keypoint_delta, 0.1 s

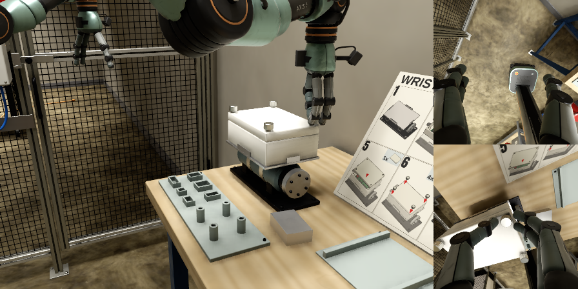R 201 206 735, 0 100 0, 6 0 -100, 25, tips 0 -21 145, 12 20 146, -12 21 146. L -381 141 1144, 0 100 0, 82 0 -57, 126, tips 0 75 145, 12 -74 147, -12 -74 147. Base. Camera 384, 0 34 94, 100 1 0

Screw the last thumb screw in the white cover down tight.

R500499500477500497521500501t500499500i500500500m500500500 L500500500500500500500500500 B500500500
